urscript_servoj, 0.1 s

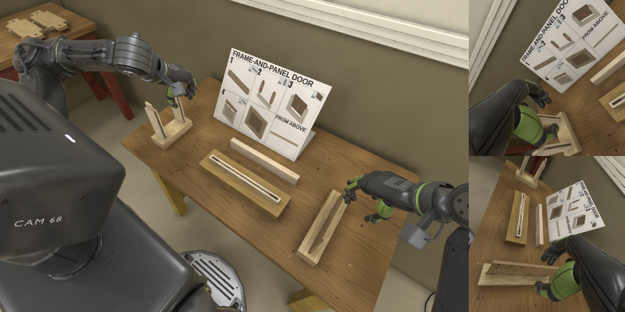R joints 48 60 -17 104 98 -97 -30, 427 -303 1045, 0 0 -100, 42 91 0, 37, tips 15 20 125, 24 72 126, 6 72 125, -10 40 66, -22 39 60. L joints 112 59 -85 131 75 -99 63, 407 240 1100, 0 23 -97, -100 0 0, 38, tips 16 -23 124, 23 -76 125, 6 -76 124, -10 -40 65, -21 -39 59. Torso joints 403. Base. Camera 91 -211 1535, 46 37 -81, 61 -79 -2
servoj([0.8455, 1.0425, -0.2977, 1.8124, 1.7153, -1.6885, -0.5216]) # right
rq_move(156) # right
set_thumb([0.015, 0.020, 0.125]) # right
set_index([0.024, 0.072, 0.126]) # right
set_middle([0.006, 0.072, 0.125]) # right
set_ring([-0.010, 0.040, 0.066]) # right
set_little([-0.022, 0.039, 0.060]) # right
servoj([1.9624, 1.0334, -1.4807, 2.2791, 1.3121, -1.7237, 1.0962]) # left
rq_move(153) # left
set_thumb([0.016, -0.023, 0.124]) # left
set_index([0.023, -0.076, 0.125]) # left
set_middle([0.006, -0.076, 0.124]) # left
set_ring([-0.010, -0.040, 0.065]) # left
set_little([-0.021, -0.039, 0.059]) # left
set_torso([0.403])
set_base([0.000, 0.000, 0.0000])

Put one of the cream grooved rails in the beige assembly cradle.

servoj([0.9007, 0.9269, -0.3857, 1.6873, 1.7094, -1.7622, -0.7595]) # right
rq_move(182) # right
set_thumb([0.015, 0.025, 0.123]) # right
set_index([0.023, 0.069, 0.125]) # right
set_middle([0.006, 0.070, 0.125]) # right
set_ring([-0.010, 0.040, 0.065]) # right
set_little([-0.021, 0.039, 0.059]) # right
servoj([1.9234, 1.1855, -1.5044, 2.3130, 1.2347, -1.6867, 0.9582]) # left
rq_move(134) # left
set_thumb([0.015, -0.017, 0.124]) # left
set_index([0.023, -0.077, 0.125]) # left
set_middle([0.007, -0.077, 0.125]) # left
set_ring([-0.010, -0.040, 0.066]) # left
set_torso([0.406])
set_base([0.000, 0.000, -0.0002])
